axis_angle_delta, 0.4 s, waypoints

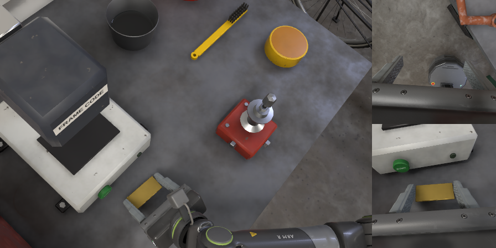R 470 -389 27, 50 -61 -62, -77 -63 0, 69. L 641 235 162, 0 0 -100, 0 -100 0, 110. Camera 500 -251 744, -16 -36 -92, -99 7 14

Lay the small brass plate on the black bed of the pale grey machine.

right position: 2.1 -1.6 7.2; rotation: -0.01 0.01 1.00 2.6; gripper: 6.3
left position: -0.1 0.0 0.1; rotation: -0.07 -1.00 -0.05 0.1
